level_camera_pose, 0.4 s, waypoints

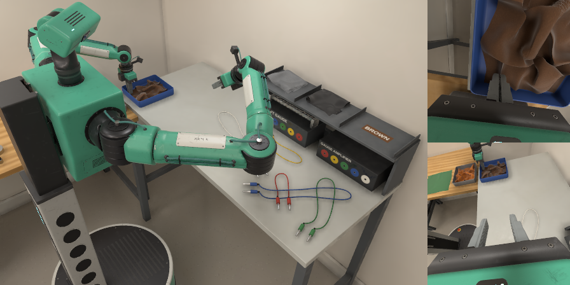R 23 756 1274, -52 63 58, 76 3 65, 43. L -438 1026 1656, 0 100 -1, 64 0 -77, 2. Base. Camera 1891, 0 64 77, 100 0 0
R506689568448563558576503565043 L390756664500600499564500423002 B500500500

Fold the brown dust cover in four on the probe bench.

R505689568449561561578502563043 L392743664500600500564500423000 B500501500
